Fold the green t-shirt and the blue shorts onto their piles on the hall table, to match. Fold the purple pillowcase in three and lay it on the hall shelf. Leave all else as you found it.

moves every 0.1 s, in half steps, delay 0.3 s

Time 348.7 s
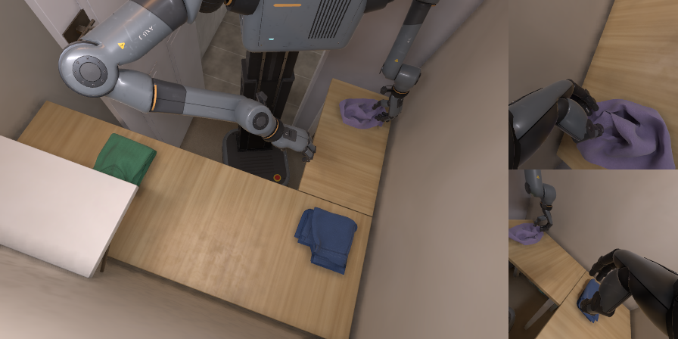C570 R546690335518598498597482484050t517514624i527580625m506580625r484580621e432614338 L657754410476591534448458574026t517475624i525432625m506432625r486432621e643625455

L500534497
L501532499
L500526500
L500520500
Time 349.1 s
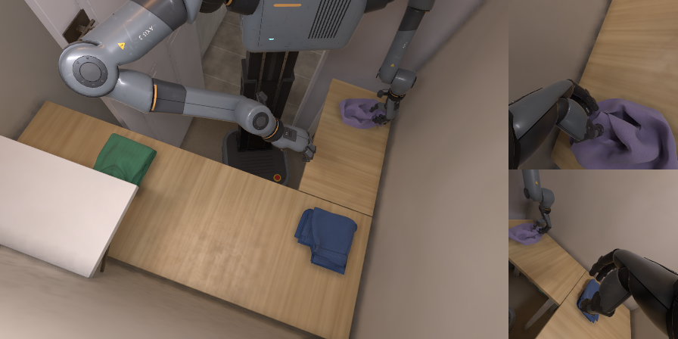C570 R546690335518598498597482484050t517514624i527580625m506580625r484580621e432614338 L657760410476591534447458574026t517475624i525432625m506432625r486432621e642629454

L501514501
hold
hold
L499508501501500501500r500502500
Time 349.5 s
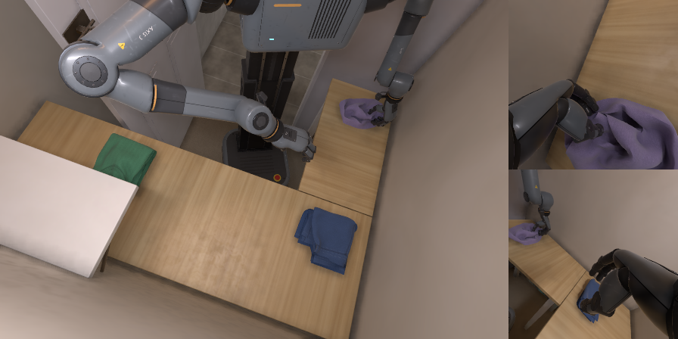C570 R546690335518598498597482484050t517514624i527580625m506580625r484580621e432614338 L657763410476591534447458574026t517475624i525432625m506432625r486432621e641633453

L497508503503500503500t501493498i500503499m500502499r501506500
L500510503504500502500t501484496i499508498m500505499
L500510503504500502500t502476492i499513496m500507498
L498508504504500504500t502478492i499513496m500507498
L497508503504500504500t502485494i499509497m500506498r500502500
